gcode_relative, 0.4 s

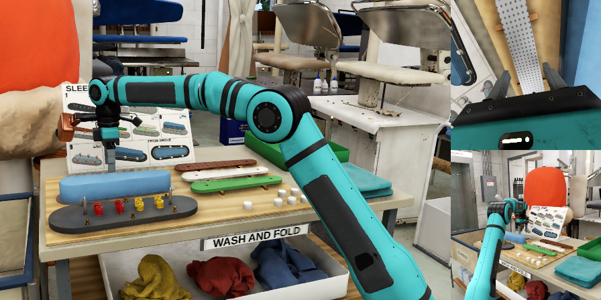R 992 79 55, 0 0 -100, -86 52 0, 67. Base. Camera -37 863 490, 58 -76 -29, -79 -61 4

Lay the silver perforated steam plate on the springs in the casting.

G91 G1 X-1.9 Y0.8 Z-24.6 A0.4 B-0.2 C0.5 S67.4
